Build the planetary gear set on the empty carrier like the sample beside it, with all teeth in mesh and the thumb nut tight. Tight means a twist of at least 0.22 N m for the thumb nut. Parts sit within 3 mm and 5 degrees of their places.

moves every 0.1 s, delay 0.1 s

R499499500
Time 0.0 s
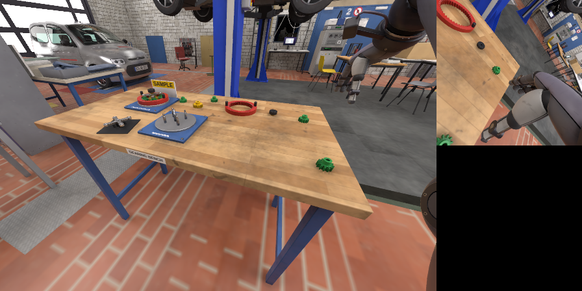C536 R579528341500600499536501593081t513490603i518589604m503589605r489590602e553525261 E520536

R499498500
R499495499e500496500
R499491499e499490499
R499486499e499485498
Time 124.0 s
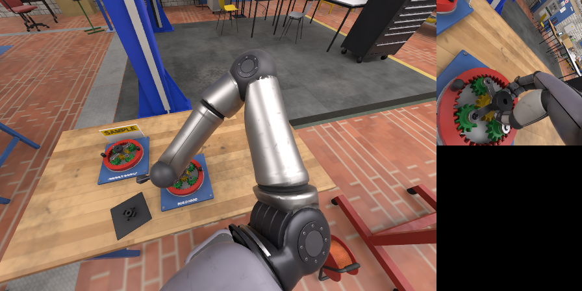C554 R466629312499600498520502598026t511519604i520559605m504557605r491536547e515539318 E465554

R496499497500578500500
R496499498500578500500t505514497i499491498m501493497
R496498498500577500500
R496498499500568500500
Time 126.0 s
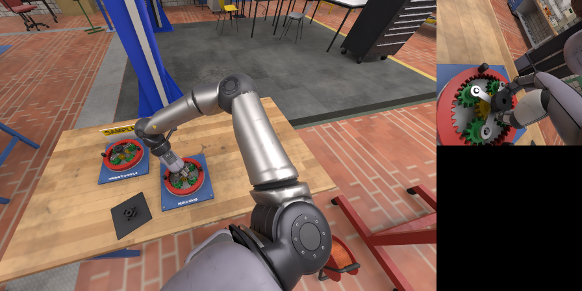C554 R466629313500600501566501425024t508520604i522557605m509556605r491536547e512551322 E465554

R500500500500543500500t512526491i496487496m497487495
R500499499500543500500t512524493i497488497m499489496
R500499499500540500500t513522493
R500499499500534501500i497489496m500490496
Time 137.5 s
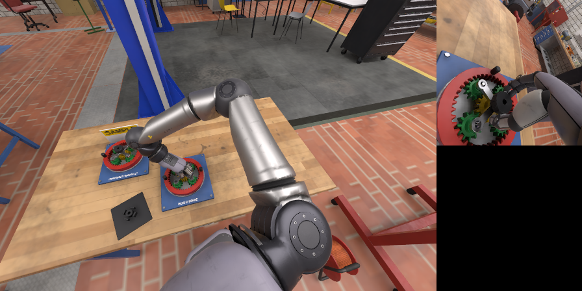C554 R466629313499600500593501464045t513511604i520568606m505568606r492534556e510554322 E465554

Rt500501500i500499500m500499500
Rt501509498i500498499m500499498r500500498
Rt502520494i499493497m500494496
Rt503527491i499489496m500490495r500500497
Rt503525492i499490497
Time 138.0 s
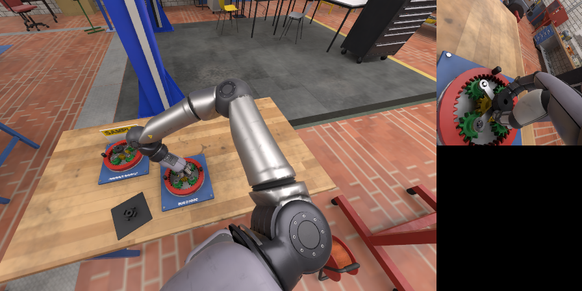C554 R466630313499600500593501464028t512518604i520559605m505559604r492534554e510554322 E465554

Rt504527491i499487497m500488496r500500498
Rt504526491r500500498
Ri498487497r500500498
Rt504527491r500500498
hold
Rr500500498
R501499500500503500500
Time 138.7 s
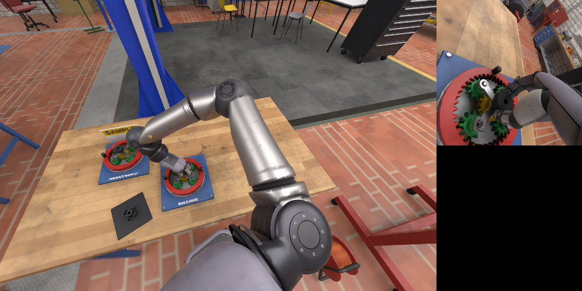C554 R466630313499600500593501464026t511519604i520558605m506557604r492534550e510554322 E465554

R500499500500510500500
R500499500500518500500t505527490r500501498
R501499500500524500500
R501499499500526500500
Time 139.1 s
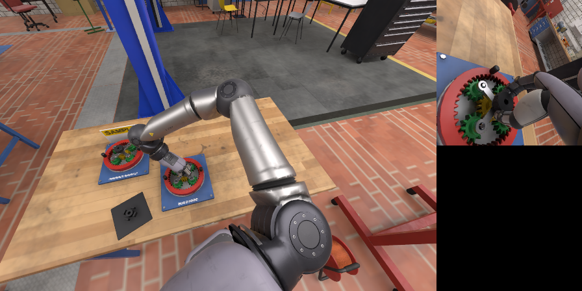C554 R466630313499600500588501453026t509520604i520558605m506558604r492535548e511555323 E465554

R501499499500525499500
R500499499500520500500t511527491m499487496r500501499
R500499499500513500500t514527491
hold
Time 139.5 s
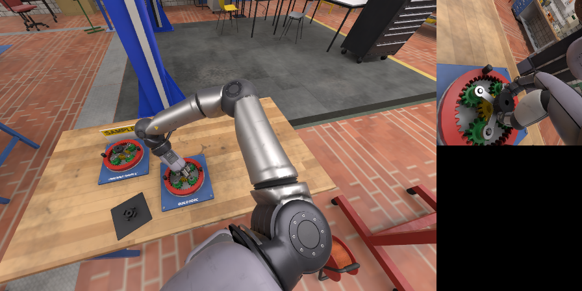C554 R466630313499600500573501432025t505520603i521557605m506559605r492536547e514556323 E465554

hold
Rt515527491m498486495
hold
R500499498500502500500t516529489i497488496m499486494
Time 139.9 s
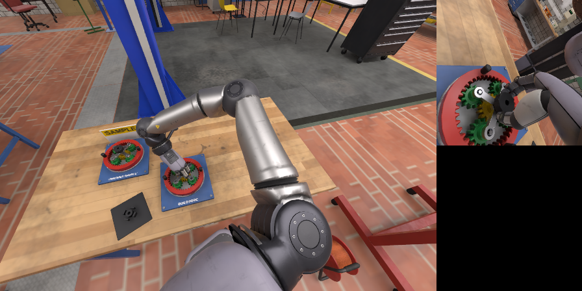C554 R466630314499600500571501430025t506520604i521557605m505558605r492536546e514556324 E465554

R500499498501507500500
R500499498501514500500t516530488i497487496m500486494
R500499498500519500500
R500499498500521500500
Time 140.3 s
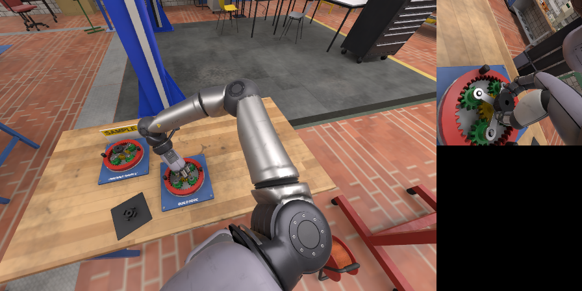C554 R467630314499600501565501424025t508520604i521557605m505558605r492536546e515556324 E465554

R499499498500516500500
Rt518531488
hold
R500499498
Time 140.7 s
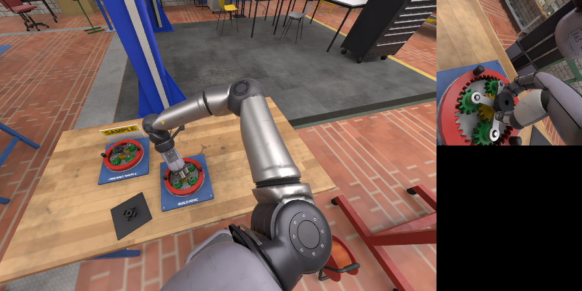C554 R466630314500600501553501415025t508520604i521557605m505558605r492536546e518556325 E465554

hold
Rt518531487i497486495
Rt510516496i498493498m500493498
R500498499t499500500i500500501m500499500
Rt500499500i500502500m500502500
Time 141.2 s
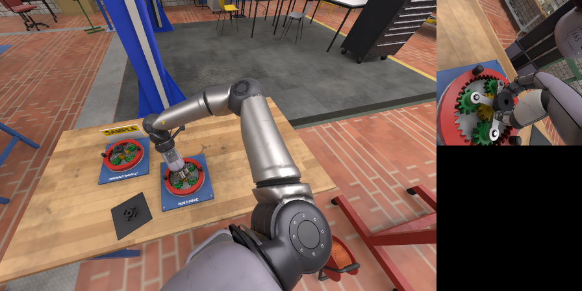C554 R467630313499600501553501415026t509519604i521557605m505558605r492536546e518556325 E465554

R501497500t500498500i500503500m500503500
R500493500t502497500i500504500m500504500
R500485499t503492500i500508500m500508500r500499502
R499474498t504484500i500515500m500515500r500498505
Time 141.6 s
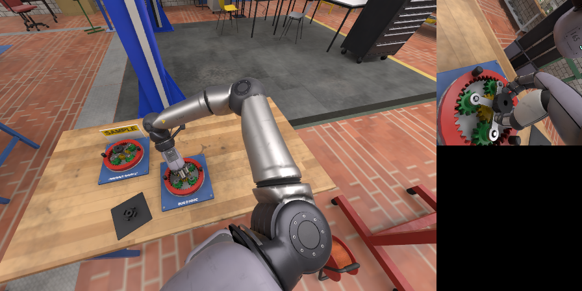C554 R467628314500600501552501415033t508516604i521561605m505562605r492536546e519555325 E465554

R500464497t503487500i499513500m500512500r500497505
R500456497t502492500r500498505
R500452499t502498500r500500505
R500454499t501500500
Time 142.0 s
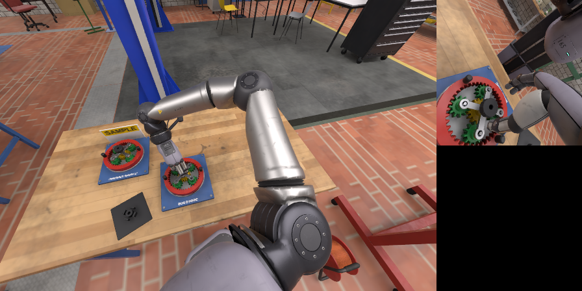C554 R467617313499600501552501414059t511503604i520575606m505575605r492533552e521551324 E465554

R499461499
R499472499
R499484499
hold
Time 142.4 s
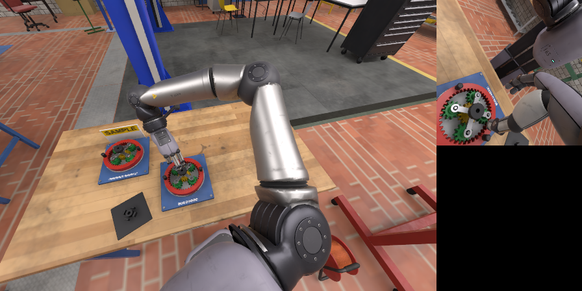C554 R467605314499600501552501414060t512503604i520575606m505575605r492534555e523545322 E465554

hold
hold
hold
hold
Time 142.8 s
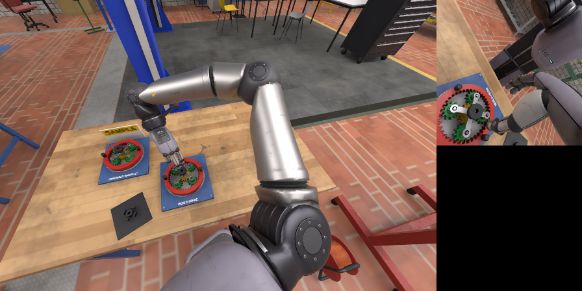C554 R467604314499600501552501414060t512503604i520575606m505575605r492534555e523544321 E465554

hold
hold
hold
hold
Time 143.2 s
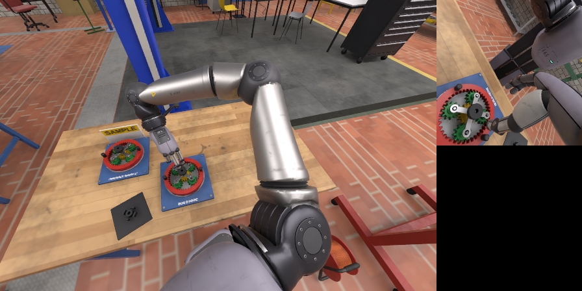C554 R467604314499600501552501414060t512503604i520575606m505575605r492534555e523544321 E465554

done
